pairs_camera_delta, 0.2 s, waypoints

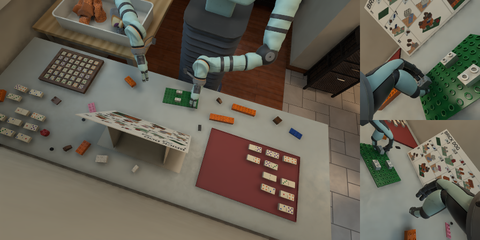R -174 -222 891, -6 39 92, 17 91 -37, 29, tips 13 19 104, 18 60 105, 4 60 105. L 66 -97 951, -8 41 91, 13 -90 42, 25, tips 12 -20 104, 17 -58 105, 3 -58 105. Base. Camera 1597, 6 -39 -92

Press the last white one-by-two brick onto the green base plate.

R: position x=+0 y=+0 z=+0 rotation rx=+0.0 ry=-0.1 rz=+0.0 grip=+1 thumb thumb_x=+0 thumb_y=-1 thumb_z=+0 index index_x=+0 index_y=+1 index_z=+0 middle middle_x=+0 middle_y=+0 middle_z=+0 | L: position x=+0 y=-2 z=-3 grip=+1 thumb thumb_x=+0 thumb_y=+1 thumb_z=+0 index index_x=+0 index_y=+0 index_z=+0 middle middle_x=+1 middle_y=+0 middle_z=+1 | base forward=+0 left=+0 turn_left=+0.0
